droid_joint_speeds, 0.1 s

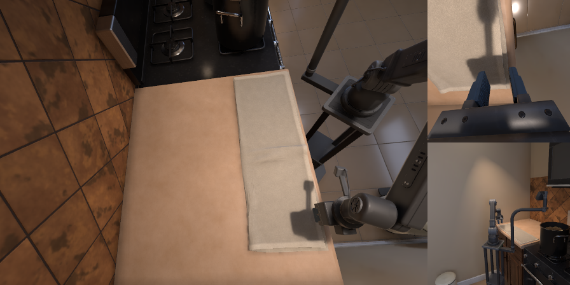R joints -20 26 98 -6 54 158, 451 94 75, 6 -6 -100, -70 71 -9, 36. Camera 629 -67 704, -21 -33 -92, -66 74 -12

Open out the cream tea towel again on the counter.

[0.02, 0.09, -0.01, 0.03, -0.06, 0.02, 0.62]
